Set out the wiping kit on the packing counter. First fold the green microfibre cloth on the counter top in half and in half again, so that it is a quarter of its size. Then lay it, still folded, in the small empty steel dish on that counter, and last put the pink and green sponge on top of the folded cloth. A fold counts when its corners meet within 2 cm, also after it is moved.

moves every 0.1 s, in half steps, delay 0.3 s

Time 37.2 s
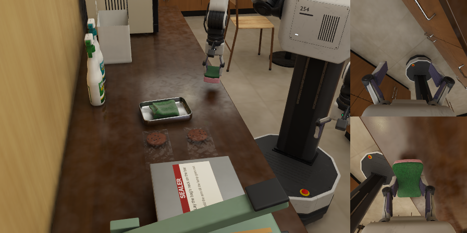C534 R542657565501600500402501521049e556532598 L618649438500600500419500559096e659557495

R500484502498514500500
R496470496500528502500
R479456477500546502500
R459450457500556500500
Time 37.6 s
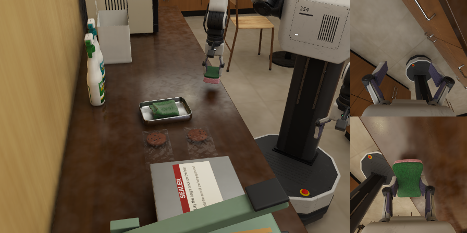C534 R542657565501600500402501522049e556532598 L618649438500600500419500559096e659557495

R440458436500556500500
R426472424500548500500
R421484417500540500500
R421492417500536500500
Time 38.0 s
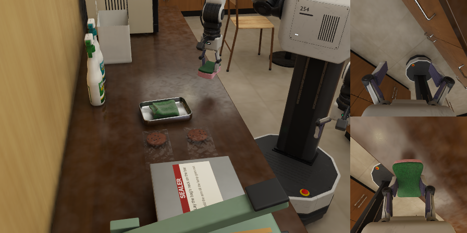C534 R536648558500600500415500552049e558529600 L618649438500600500419500558096e659557495

R421498417500534502500
R421504417498534504500
R421510415498536504500
R421518417498538502500
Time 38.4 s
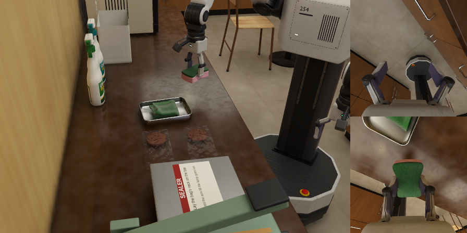C534 R517645539501600501436500577049e554540588 L618650438500600500419500559096e659557495

R423530419500542502500
R426542424498544502500
R446556442498536504500
R463564465498526504500
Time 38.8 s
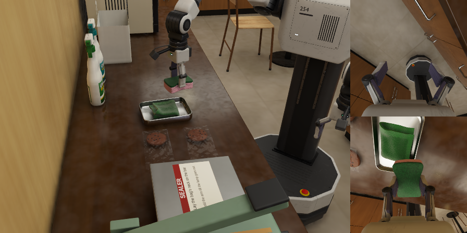C534 R501648522501600501459499591049e547558576 L618649438500600500419500559096e659557495

R483554483498514502500
R494538496
R502518502
hold
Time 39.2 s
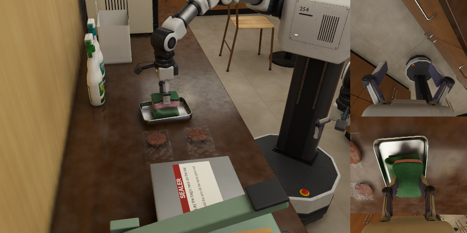C534 R492659513500600501478500598049e543579568 L618650438500600500419500559096e659557495

R502504502500500502500
hold
hold
hold
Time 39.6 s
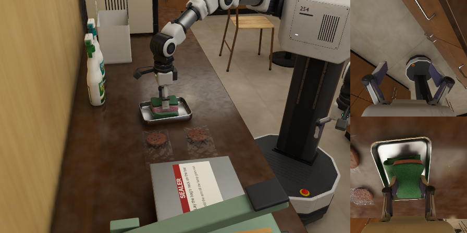C534 R492661513500600500478500598049e543580568 L618649438500600500419500559096e659557495

R502498502
hold
hold
R504502504
R504502504500500500527
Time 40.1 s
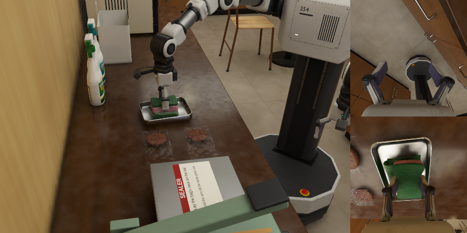C534 R492661512499600500478500598049e543580568 L618649438500600500419500559096e659557495

hold
hold
hold
hold
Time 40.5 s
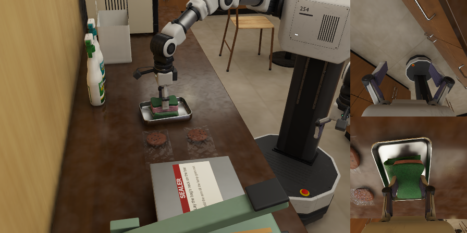C534 R492661512500600500479500598059e543580568 L618649438500600500419500559096e659557495

R502488504
R504478506
R506454508
R510432512
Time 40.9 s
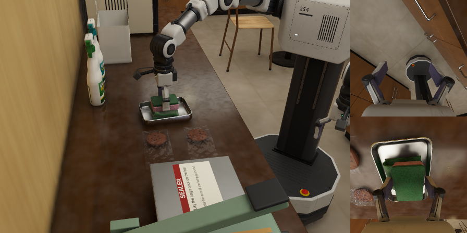C534 R492662512500600500478500598076e543580568 L618650438500600500419500559096e659557495

R517418519
R525416525
R533424533
R537438537
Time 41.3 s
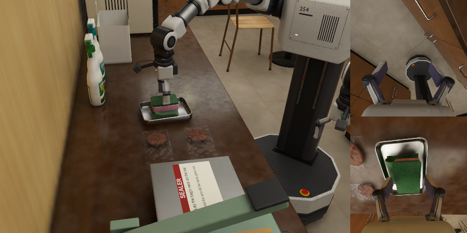C534 R493654513499600500478500598076e544574570 L618650438500600500419500559096e659557495

R535454537
R531468533
R521482523
R512492512
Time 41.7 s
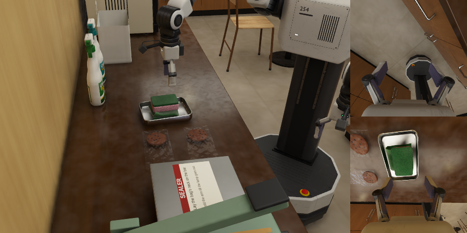C534 R498639519499600499478500598076e548557576 L618649438500600500419500559096e659557495

hold
hold
hold
hold
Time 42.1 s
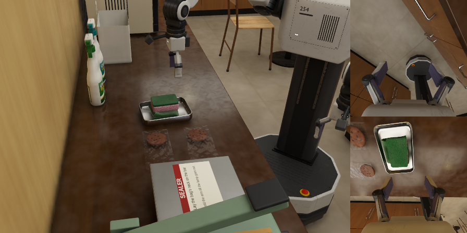C534 R503634524499600500478500598076e550549580 L618649438500600500419500559096e659557495

hold
hold
hold
hold
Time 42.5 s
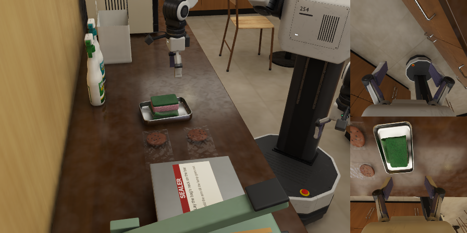C534 R503635524500600500478500598076e550549580 L618649438500600500419500559096e659557495

hold
hold
hold
hold
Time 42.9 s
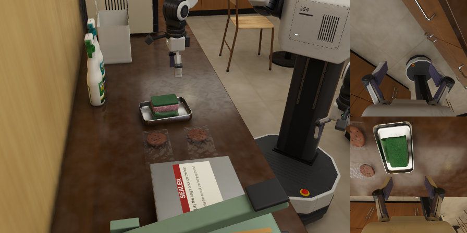C534 R503635524500600500478500598076e550549580 L618649438500600500419500559096e659557495

done
